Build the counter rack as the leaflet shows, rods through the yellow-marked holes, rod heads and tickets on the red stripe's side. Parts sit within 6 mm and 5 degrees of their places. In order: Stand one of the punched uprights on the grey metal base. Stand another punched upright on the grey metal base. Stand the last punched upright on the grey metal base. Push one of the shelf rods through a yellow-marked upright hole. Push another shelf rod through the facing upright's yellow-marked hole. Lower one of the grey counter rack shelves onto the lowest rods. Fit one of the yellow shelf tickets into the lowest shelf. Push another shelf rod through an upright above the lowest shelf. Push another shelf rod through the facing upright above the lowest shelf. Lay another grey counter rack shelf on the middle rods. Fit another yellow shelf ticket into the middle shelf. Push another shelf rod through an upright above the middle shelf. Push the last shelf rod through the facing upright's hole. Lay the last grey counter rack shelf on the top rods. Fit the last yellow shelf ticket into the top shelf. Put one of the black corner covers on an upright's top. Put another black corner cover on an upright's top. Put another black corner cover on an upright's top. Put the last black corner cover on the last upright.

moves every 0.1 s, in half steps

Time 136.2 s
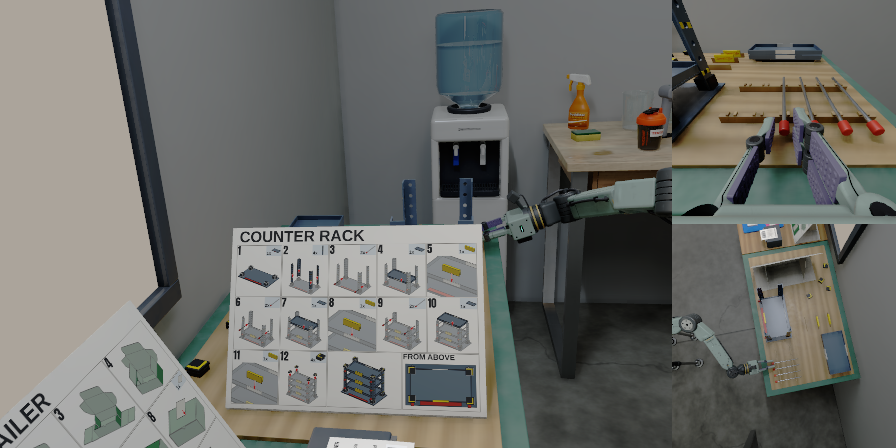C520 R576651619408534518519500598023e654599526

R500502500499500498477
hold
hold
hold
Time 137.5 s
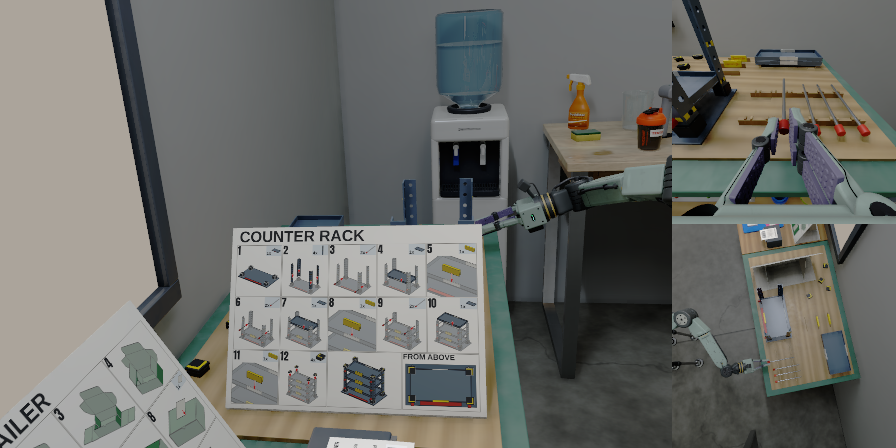C520 R583642613408535518519499598013e654590518

R573466425501498497500
R573468419499498498500e514448423
R570468418496500500500e520444427
R571470413493502499500e524458419
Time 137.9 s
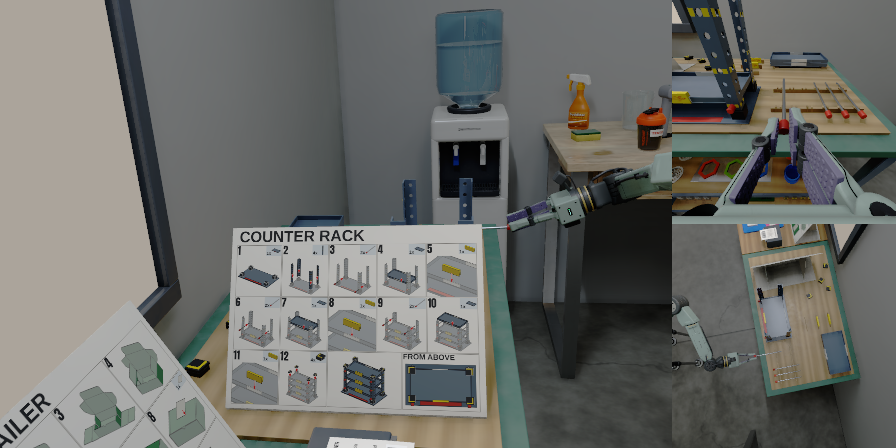C520 R599635596408535518520500598013e657579501

R566470413491500499500e521484412
R560470413494500500500e521504408
R552472415496500501500e525510406
R530478423501498504500
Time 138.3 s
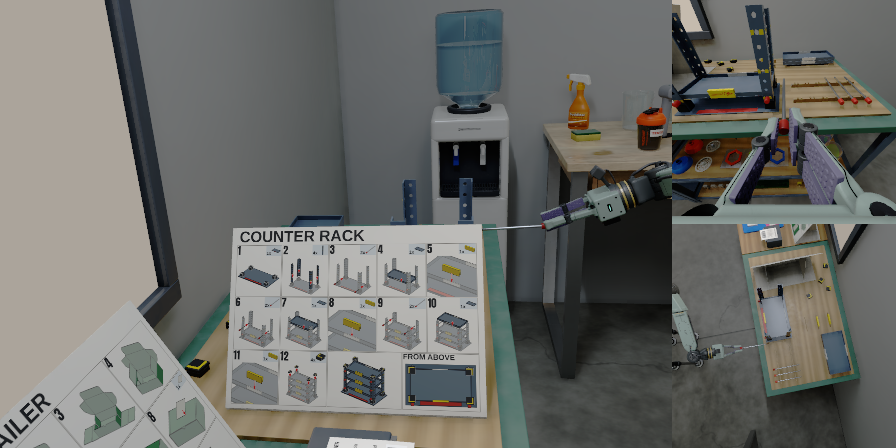C520 R612629580409537518521504598013e663578481

R510488440505498502500
R497496460507498501500
R492500480505498502500
R493500492503498501500
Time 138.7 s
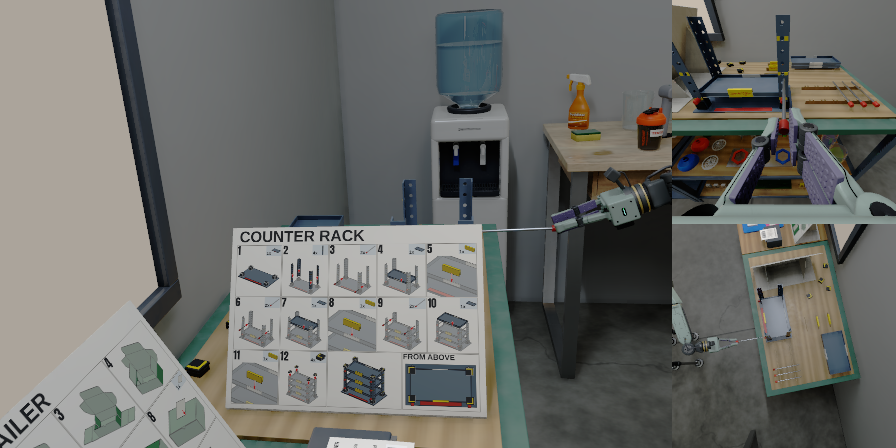C520 R613627568408534518519501598013e667579470

R497500497
hold
hold
hold
R498500501501500504500
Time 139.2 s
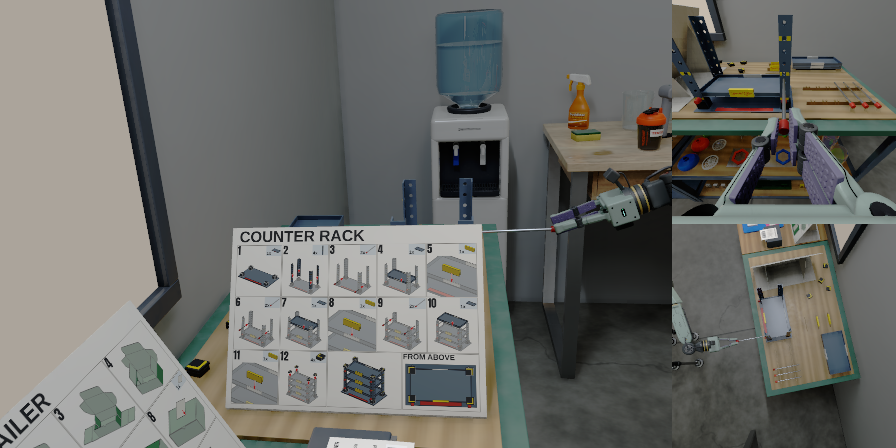C520 R613627568408534518519500598013e667579470

R494500500502500510500
R492500501502500510500
R490500502
R490498502
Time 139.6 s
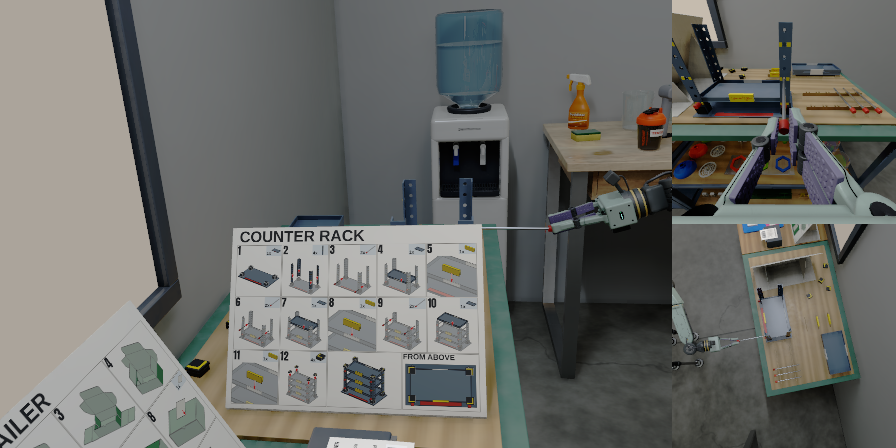C520 R611626568406529518519500598013e666581471

R490500502
R488500503
R488500503
R490500502
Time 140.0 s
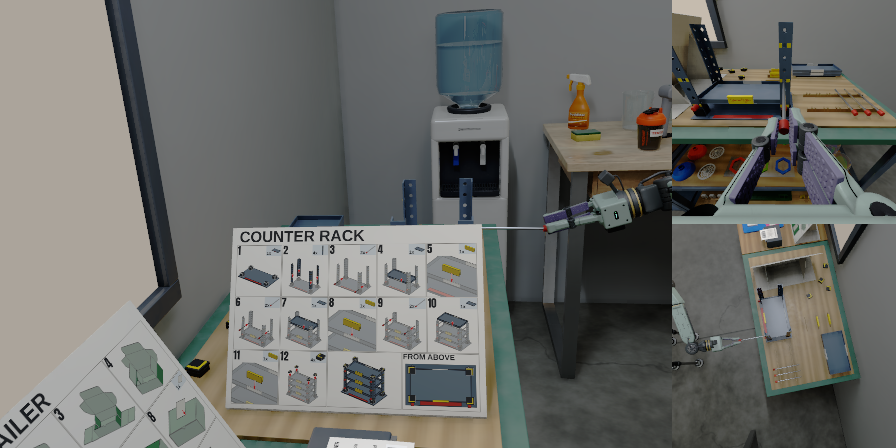C520 R609626568406529518519500598013e666581471

hold
R498500501
Re502492499
hold
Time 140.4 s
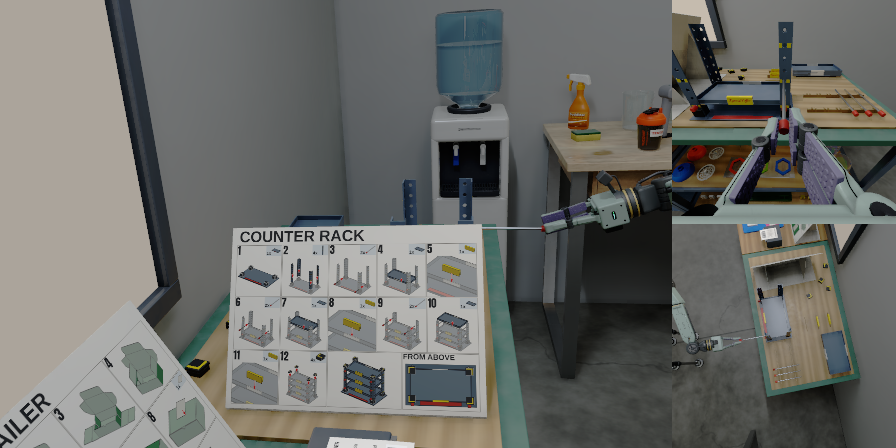C520 R608626568406529518519500598013e666581471

hold
R474500504
R447500508
R434502512e491508510
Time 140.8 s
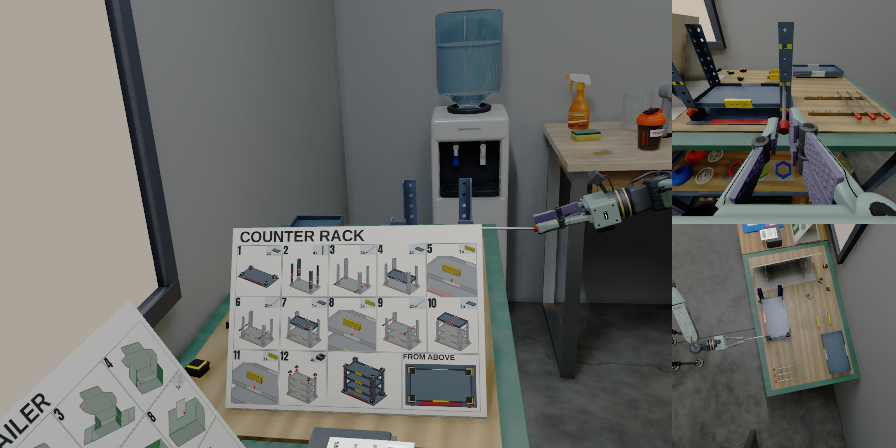C520 R602626569406529518519500598013e665582472

R430500513e490506517
R428498514e489508520
R426498515e489510520
R432498512e489510520
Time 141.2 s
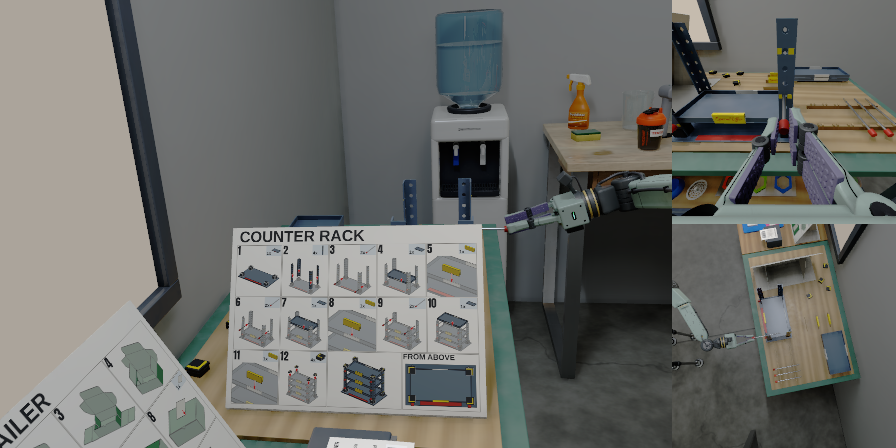C520 R586626572406529518519500598013e663583476

R442498510e490508519
R456498509
R470500506
R486500502
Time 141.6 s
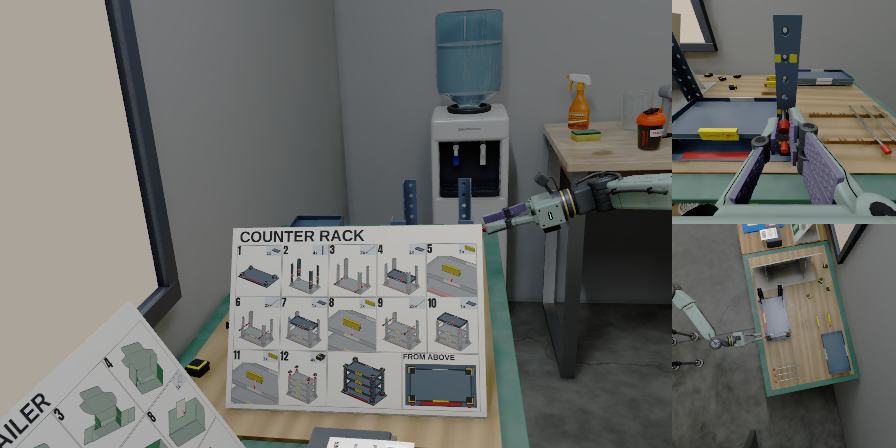C520 R576626574406529518519500598013e661585480

hold
R500498500
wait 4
R498498501
hold
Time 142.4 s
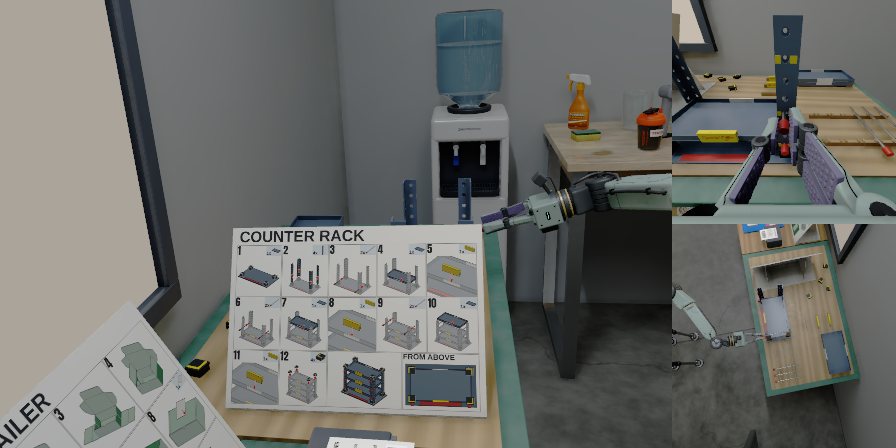C520 R576626574406529518519500598013e661585480

hold
hold
R498500501
R494500502
R490502502
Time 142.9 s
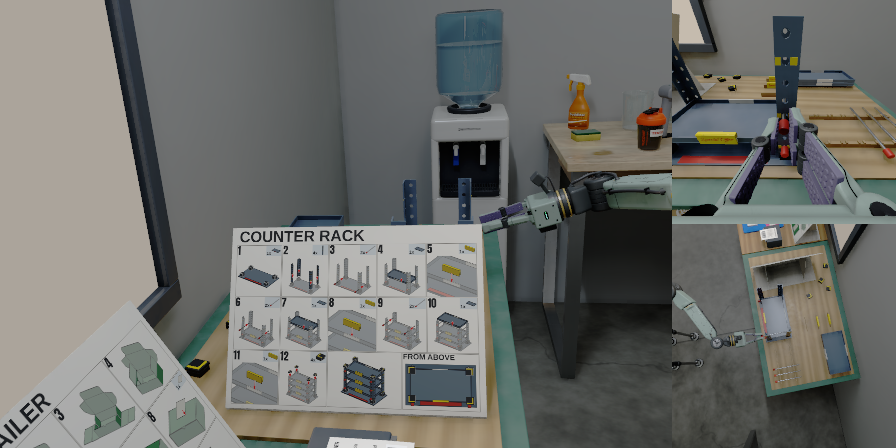C520 R575626575406529518519500598013e660585481

R488502503
R488500503
R490500502
R490500502
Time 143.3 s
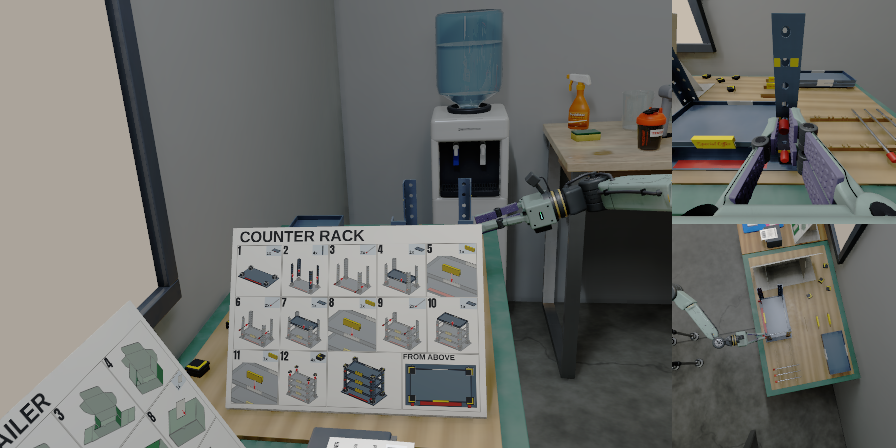C520 R572626575406529518519500598013e660586481

R490500502
R490500502
R494500500
hold
hold
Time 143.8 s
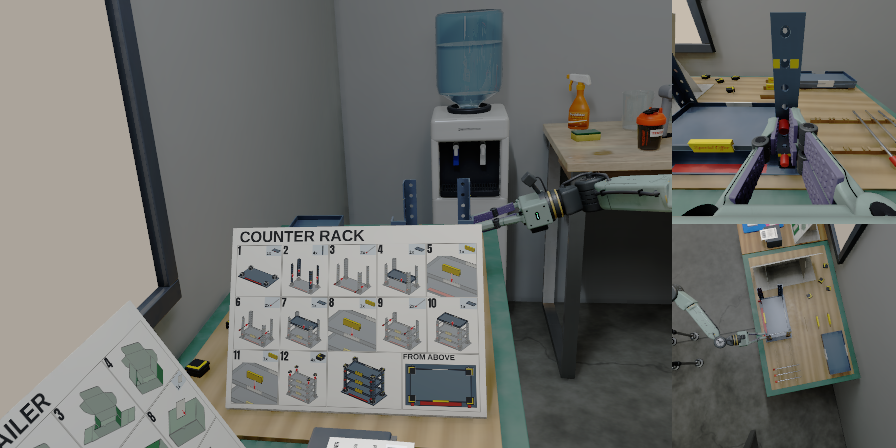C520 R571626575406529518519500598013e660587482

R500500500500500500514
R500500500500500500509
hold
hold
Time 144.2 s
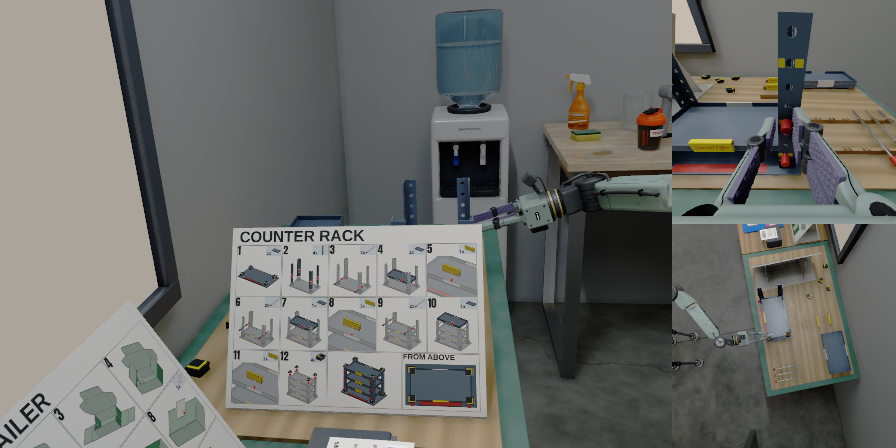C520 R571626575406529518519500598022e660587482

hold
hold
R509498501
R531494503e505484496
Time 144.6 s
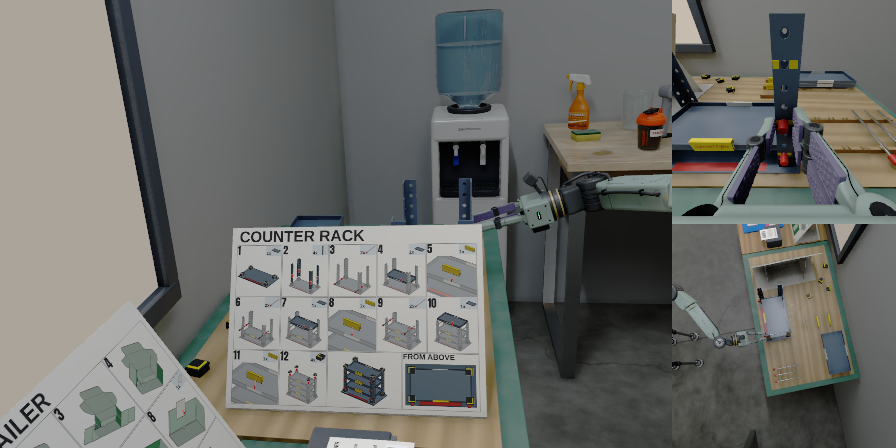C520 R572626575406529518519500598022e660587482

R547496516499498498505
R552506537496496495500
R546518568494496496500
R533524592491496499500e475510598
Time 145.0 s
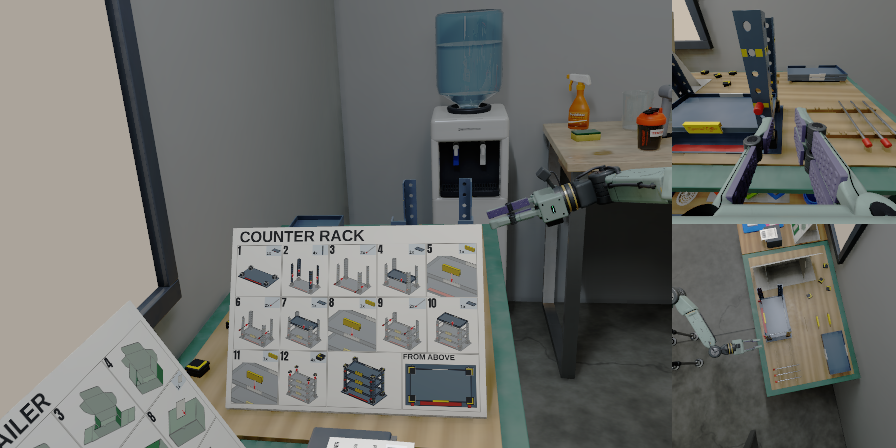C520 R583628586406532515517502599027e658585488

R517530607491496499497e477514615
R507534614e481530620
R498540608502500499500e489540606
R496546607506504498500
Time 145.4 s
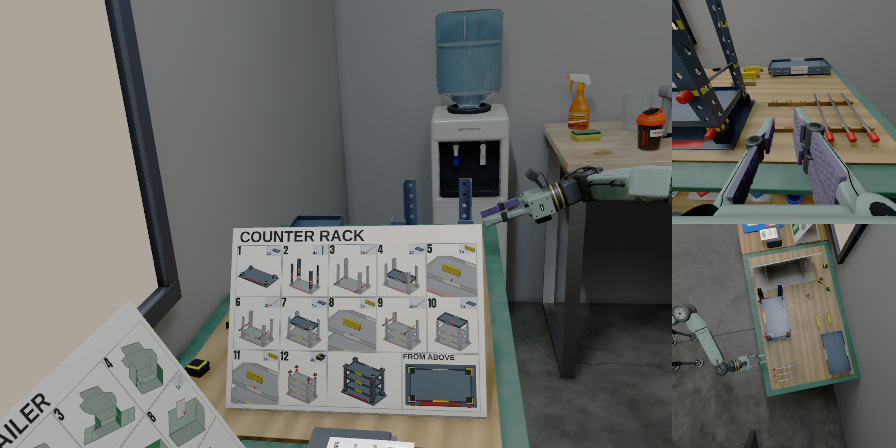C520 R583636610406533513516504599024e654591513

R495544601506504498500
R497540590505504496500
R498530565506504498500
R499516539504504499500e506506532
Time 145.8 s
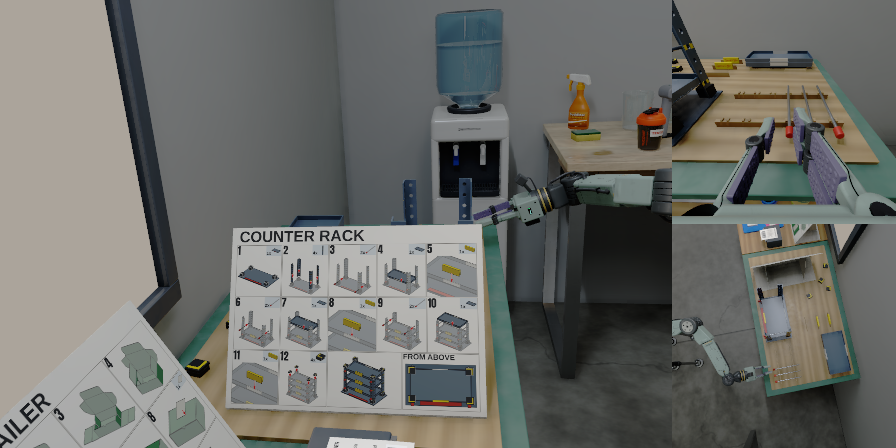C520 R583644627407534517518500598024e655600530

R499508518e505492517
R499502507e503490507
Re501498502
hold
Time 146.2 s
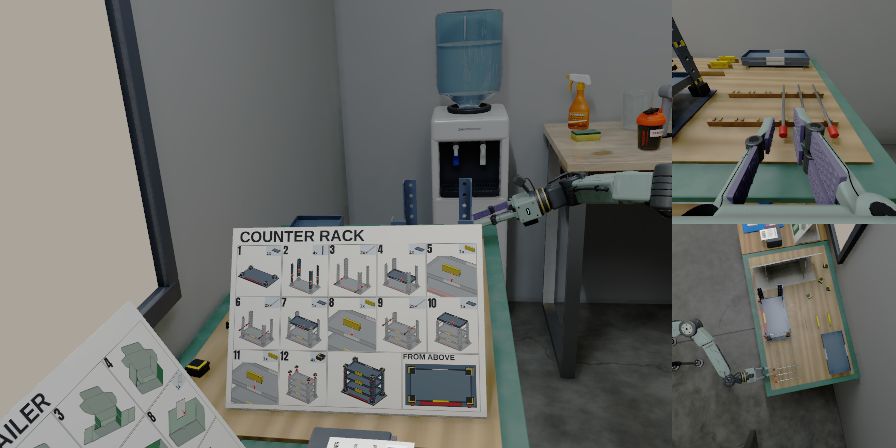C520 R582644629408534517519500598024e655599532

hold
hold
R492510501500500500503
R484522502
R482528503
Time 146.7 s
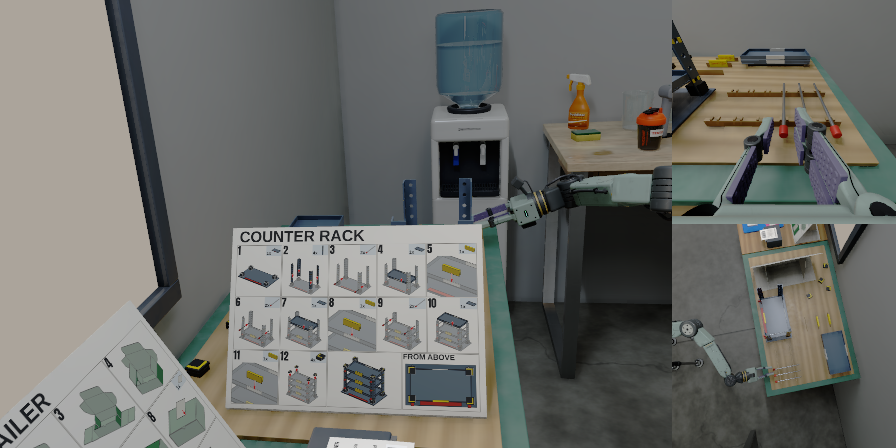C520 R581646629408534517519500598027e655601533

R486524502500502500496e501506508
R487518501e504490509
R492512501e504488509
R494508500
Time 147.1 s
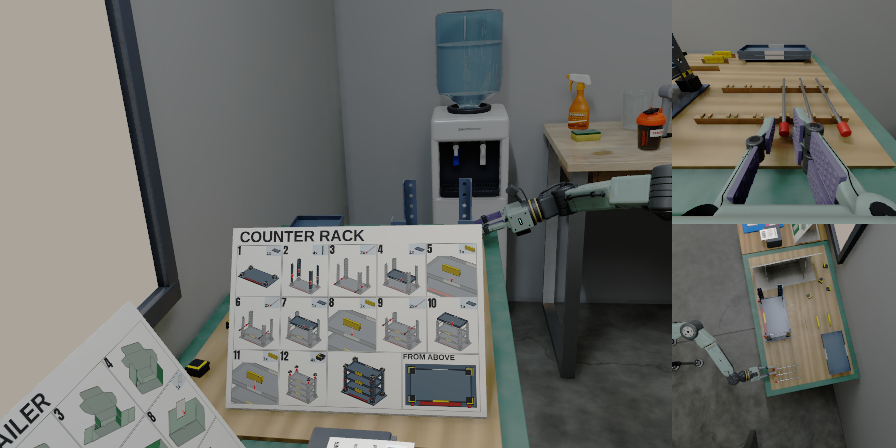C520 R578651629408534518519500598023e656600535

R496504501
hold
hold
R500500500502500499477
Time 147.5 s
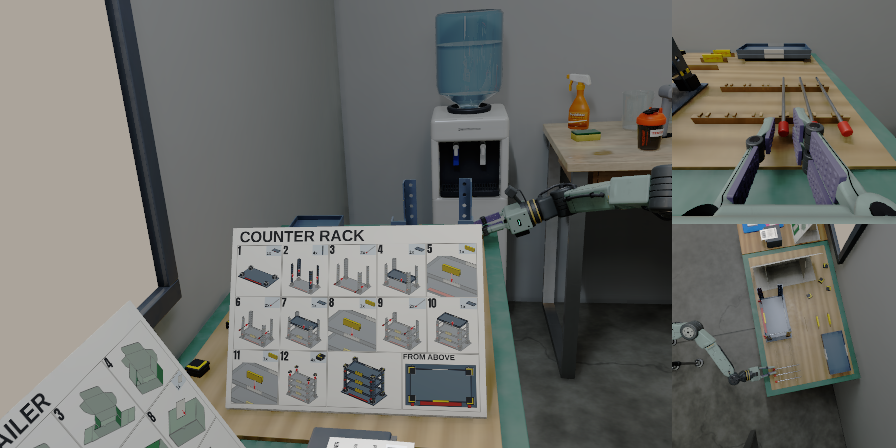C520 R577651629408534518519500598023e656601536

hold
hold
hold
hold
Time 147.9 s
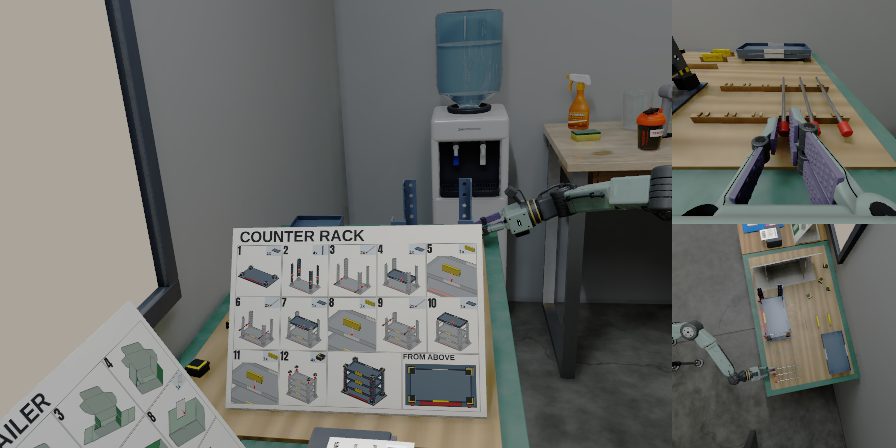C520 R577651629408534518519500598013e656601535

hold
hold
hold
R506476493
R513450484
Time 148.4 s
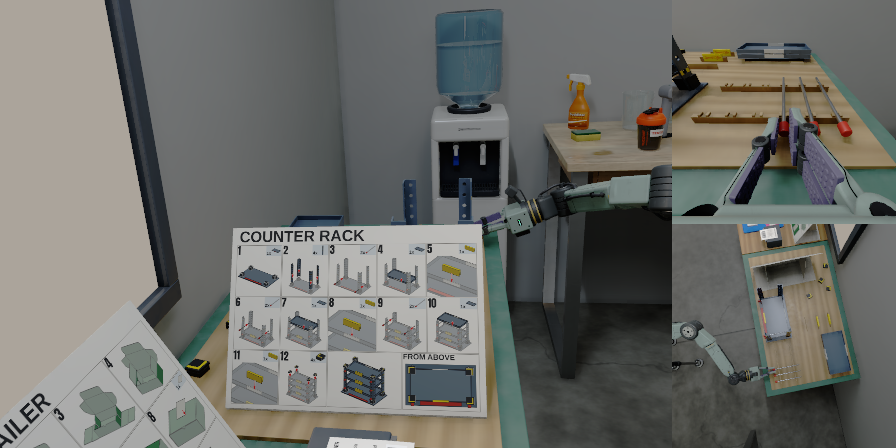C520 R578651629408534518519500598013e656600535

R522434468501502502500
R531432449500504504500
R541432430501506504500e499432412
R547432419501506504500e506428403
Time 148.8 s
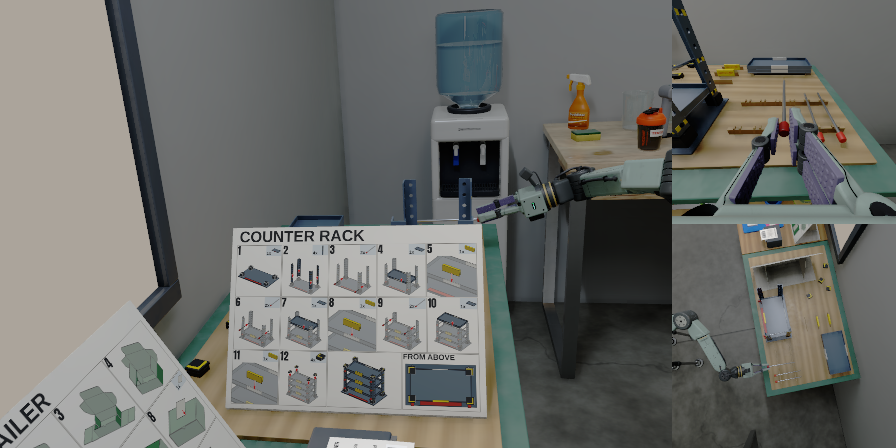C520 R585635619408532522523499597013e655588520

R549430413501506504500e515432397
R549434413501506504500e521444397
R549434413501506504500e521470386
R549430413501506504500e519502380
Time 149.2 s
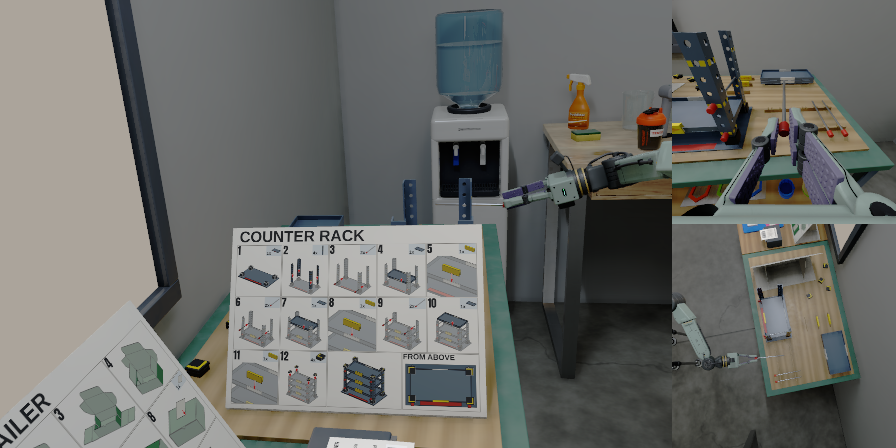C520 R596620600408529527528499596013e659576497

R549430412501506504500e530500380
R549432412502506506500e537508382
R547434412502506506500e546504389
R545438409500504504500e553508390
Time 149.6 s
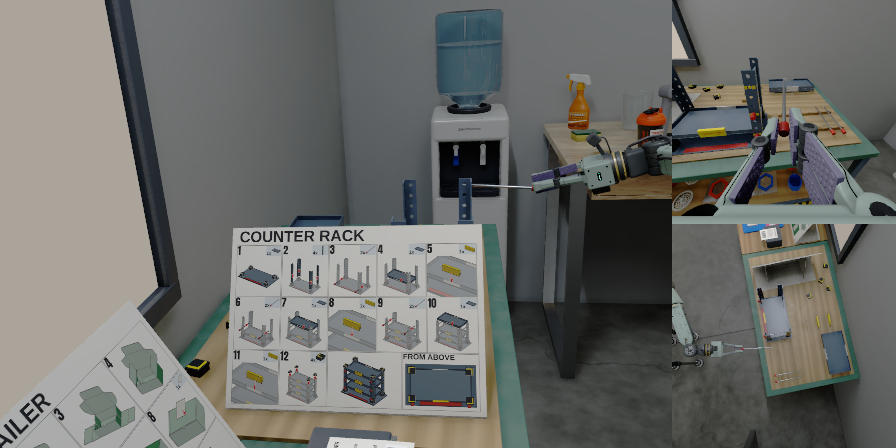C520 R607605581409526532533498594013e667577471

R539454403498502505500e558520397
R528476398495496504500
R514500389493492503500
R502522387490490502500e572512422
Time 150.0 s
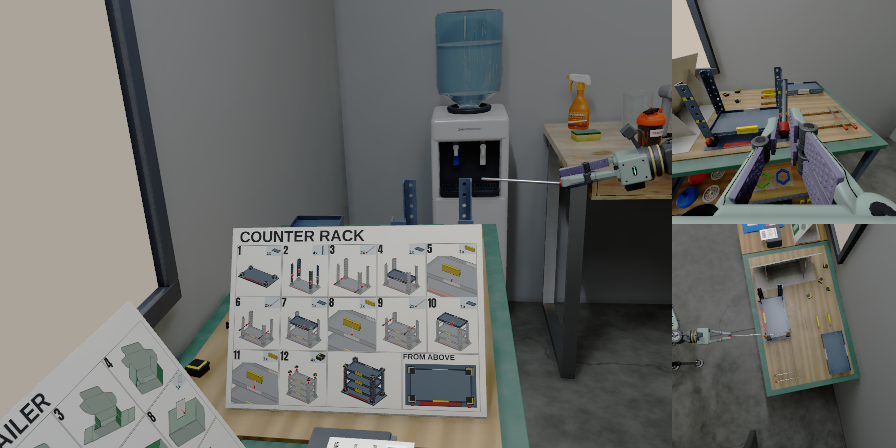C520 R614599562408525531532502595013e681580451

R487540387493490499500e573524425
R476552393499490496500e568536434
R470560393501492493500e570544439
R468560399503492492500e568544445
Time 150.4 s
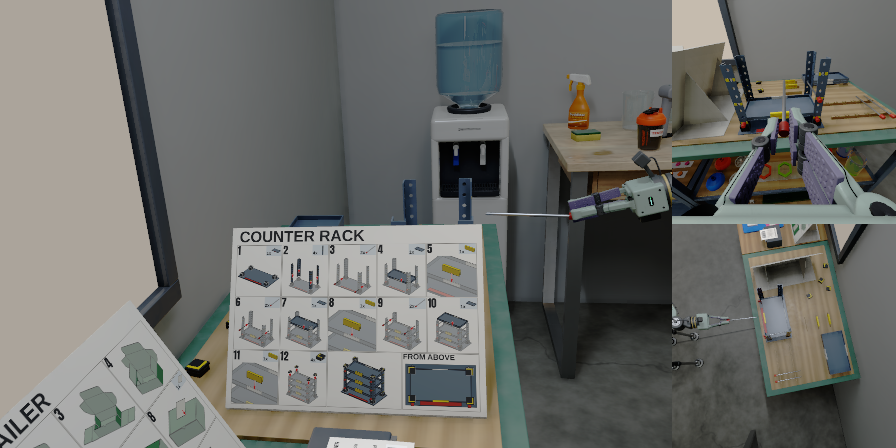C520 R611609537407527523526505597013e697587435

R469560401503492492500e566542454
R470558404503494492500e564536461
R473552412502494495500e556530469
R477542425502494495500
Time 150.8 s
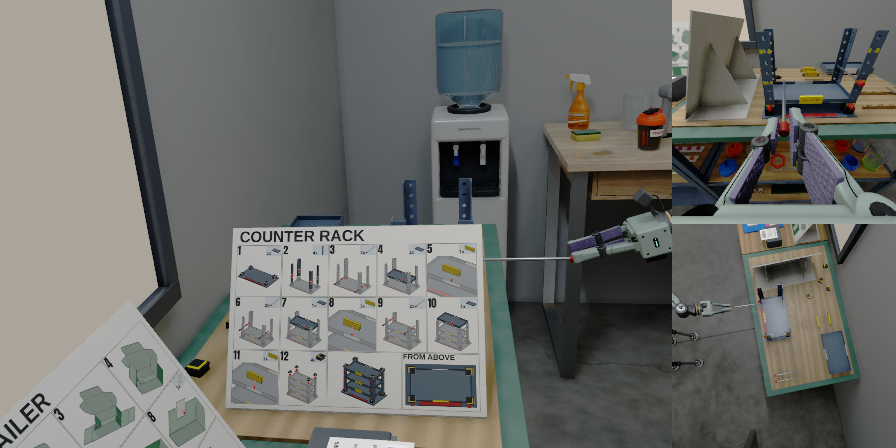C520 R603623514407532519521501598013e711595427

R486526454
R492514475
R496504491
R499500496
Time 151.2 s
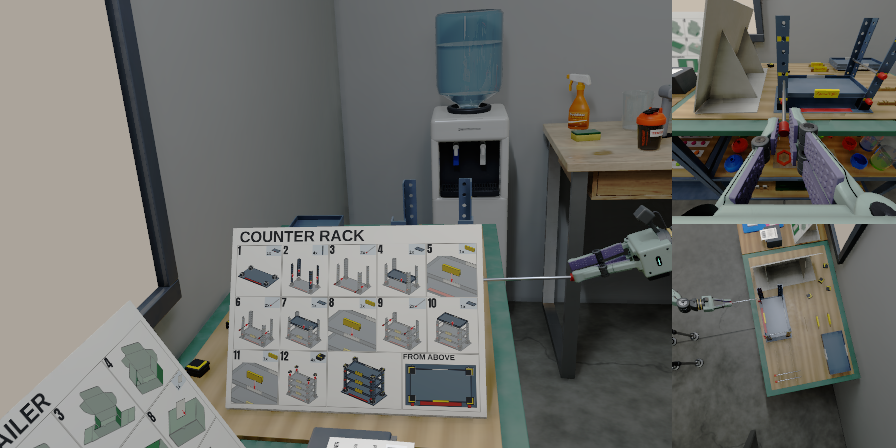C520 R601627507408534518519500598013e714598425

hold
hold
hold
R497498499501500502500
R494494500501500508500
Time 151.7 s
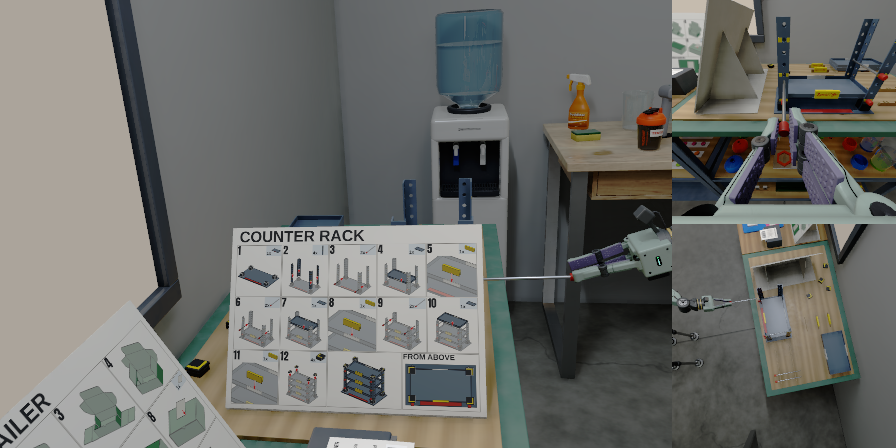C520 R601626507407532518519500598013e714598425

R491494499502498510500
R490498502
R488500503501500502500e489504504
R488500503e491496504
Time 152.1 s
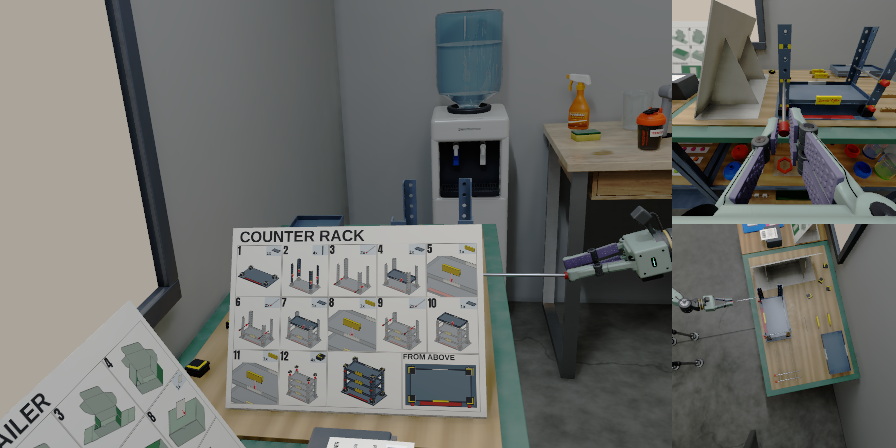C520 R598626507406529518518500598013e713602426

R490500502e493496503
R490500502
R490498502
R494500502
